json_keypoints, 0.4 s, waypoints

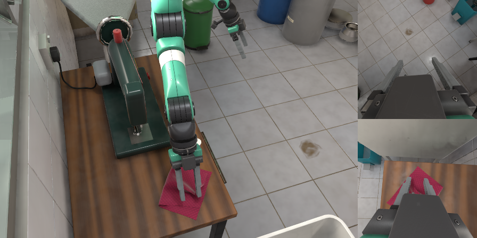R 152 -550 47, 23 -43 -87, -88 -47 0, 34. L 238 198 0, 48 0 -88, 0 -100 0, 80. Base. Camera 205 -928 807, -14 63 -76, 97 23 0
{"right": {"points": [124.9, -498.3, 151.6, 176.3, -537.1, 46.8, 128.6, -562.6, 46.8]}, "left": {"points": [180.8, 198.3, 105.7, 238.2, 148.3, 0.4, 238.3, 248.3, 0.4]}, "base": [0.0, 0.0, 0.000]}

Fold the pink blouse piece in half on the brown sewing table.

{"right": {"points": [112.3, -494.8, 148.9, 176.7, -518.0, 45.8, 135.0, -561.4, 47.1]}, "left": {"points": [181.1, 198.3, 105.4, 238.6, 148.2, 0.1, 238.6, 248.2, 0.1]}}
